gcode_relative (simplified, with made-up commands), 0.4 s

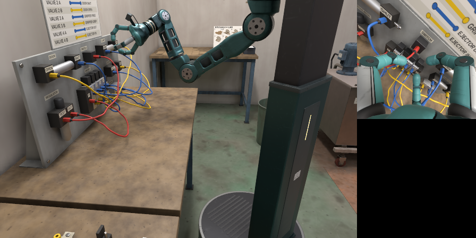R 508 400 1139, 49 76 -43, 85 -52 6, 45, tips 0 -31 136, 27 15 137, -27 15 137. Base. Camera -510 860 1290, 71 -56 -42, -62 -78 -2

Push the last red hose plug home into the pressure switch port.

G91 G1 X-49.9 Y-50.2 Z11.0 A0.2 B0.4 C0.4 S44.8
